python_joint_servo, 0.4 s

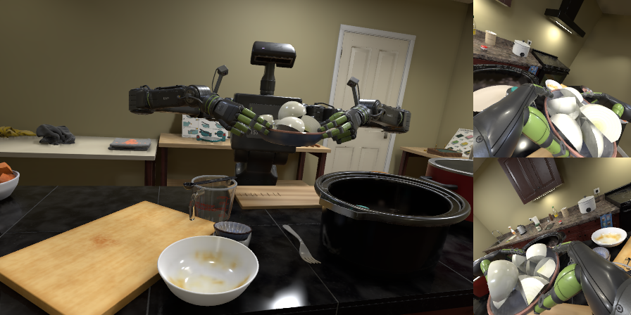R joints 95 60 -85 111 98 -26 68, 508 -77 238, -4 89 -45, 100 7 6, 96, tips 15 -15 122, 24 109 123, 6 105 125, -10 40 66, -21 39 59. L joints 96 61 -86 113 94 -26 73, 507 81 239, -2 -90 -44, -100 5 -6, 96, tips 14 16 121, 23 -99 126, 6 -106 125, -9 -40 66, -21 -39 60. Torso joints 472. Base. Camera 1300 -194 325, -97 7 -22, 5 100 8
right.servo_j([1.661, 1.043, -1.488, 1.945, 1.711, -0.460, 1.188])
right.gripper.move(0.096)
right.move_thumb(0.015, -0.015, 0.122)
right.move_index(0.024, 0.109, 0.123)
right.move_middle(0.006, 0.105, 0.125)
right.move_ring(-0.010, 0.040, 0.066)
right.move_little(-0.021, 0.039, 0.059)
left.servo_j([1.674, 1.057, -1.502, 1.969, 1.637, -0.448, 1.279])
left.gripper.move(0.096)
left.move_thumb(0.014, 0.016, 0.121)
left.move_index(0.023, -0.099, 0.126)
left.move_middle(0.006, -0.106, 0.125)
left.move_ring(-0.009, -0.040, 0.066)
left.move_little(-0.021, -0.039, 0.060)
torso.move(0.472)
base.move(0.000, 0.000, 0.000)

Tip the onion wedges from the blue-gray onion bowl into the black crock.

right.servo_j([1.672, 1.030, -1.497, 1.951, 1.674, -0.450, 1.241])
right.gripper.move(0.091)
right.move_thumb(0.027, 0.015, 0.127)
right.move_index(0.023, 0.104, 0.125)
right.move_middle(0.010, 0.092, 0.127)
right.move_ring(-0.010, 0.040, 0.065)
left.servo_j([1.673, 1.039, -1.498, 1.972, 1.645, -0.439, 1.273])
left.gripper.move(0.090)
left.move_thumb(0.019, 0.007, 0.123)
left.move_index(0.024, -0.106, 0.124)
left.move_middle(0.011, -0.079, 0.126)
base.move(-0.001, 0.009, 0.025)
